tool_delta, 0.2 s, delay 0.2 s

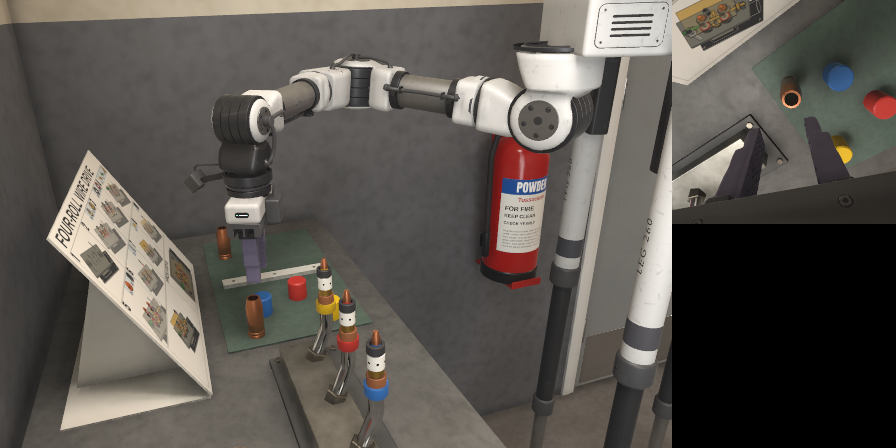R -131 367 726, 0 100 0, 5 0 100, 38. Base. Camera 494, -1 38 92, 100 3 0

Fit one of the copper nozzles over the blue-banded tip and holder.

R513511537500500500500
